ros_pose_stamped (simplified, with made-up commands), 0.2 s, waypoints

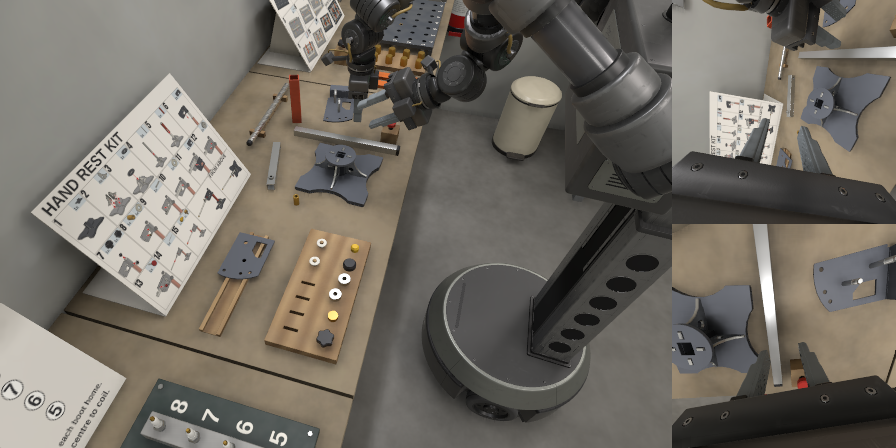R 612 -62 96, -1 0 -100, 21 -98 0, 40. L 543 102 217, 82 -1 -57, -57 0 -82, 40. Base. Camera 364 856 771, 20 -61 -77, -95 -33 1
right_pose: {position: {x: 0.6118, y: -0.0623, z: 0.0961}, orientation: {x: -0.994, y: -0.106, z: 0.003, w: 0.001}}
right_gripper: {position: 0.0402}
left_pose: {position: {x: 0.5426, y: 0.1019, z: 0.2167}, orientation: {x: -0.626, y: 0.628, z: -0.329, w: 0.324}}
left_gripper: {position: 0.0401}
base: {forward: 0.0000, left: 0.0000, turn_left: 0.000}

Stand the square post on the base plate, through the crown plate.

right_pose: {position: {x: 0.6230, y: -0.0488, z: 0.0819}, orientation: {x: -0.999, y: -0.045, z: -0.002, w: -0.002}}
right_gripper: {position: 0.0362}
left_pose: {position: {x: 0.5426, y: 0.1019, z: 0.2166}, orientation: {x: -0.626, y: 0.628, z: -0.329, w: 0.325}}
